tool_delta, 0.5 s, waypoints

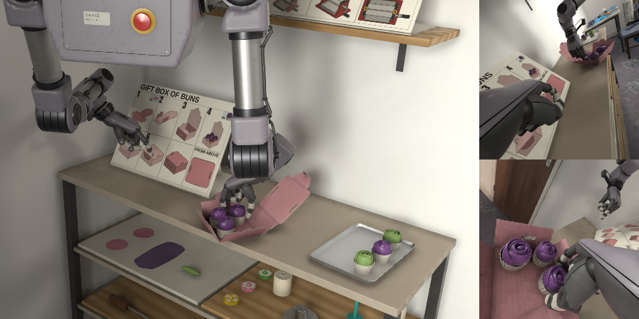R 25 732 1477, 0 100 0, -93 0 36, 31, tips 15 13 124, 23 75 126, 5 44 68, -12 41 61, -27 38 55. L -303 648 1666, 12 99 -3, -99 12 -6, 0, tips 33 -78 95, 26 -110 121, 5 -40 63, -11 -38 58, -27 -36 55. Base. Camera 764, 2 36 93, 100 -4 0

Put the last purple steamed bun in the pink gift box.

R500500500500500500508t500496500i501508500m500500504r500499504l500499503 L500500500t500500501i500500500m500500500r500500500l500500500
